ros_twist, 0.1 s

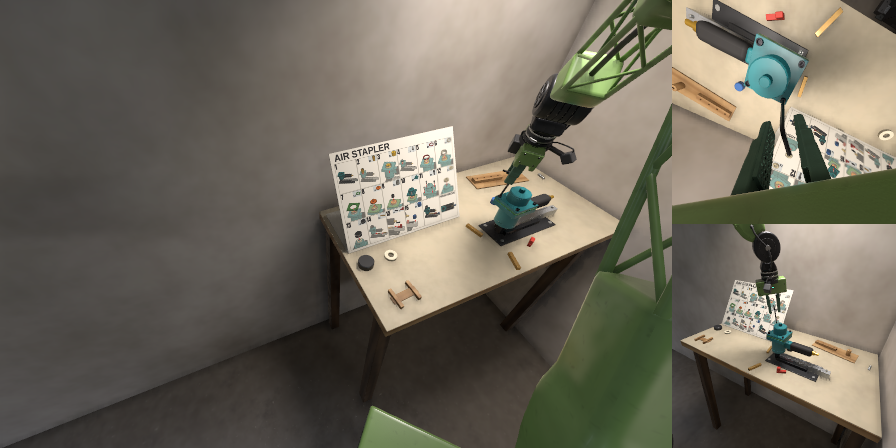R 813 47 210, 19 6 -98, -98 7 -18, 26. Base. Head 23 45. Camera 15 227 692, 65 28 -71, 40 -92 0

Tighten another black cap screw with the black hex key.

twist: {linear: {x: 0.000, y: 0.000, z: 0.000}, angular: {x: 0.00, y: 0.00, z: 0.00}}
gripper: {position: 0.026}
cmd_vel: {linear: {x: 0.000, y: 0.000}, angular: {z: 0.00}}
head: {pan: 0.00, tilt: 0.00}
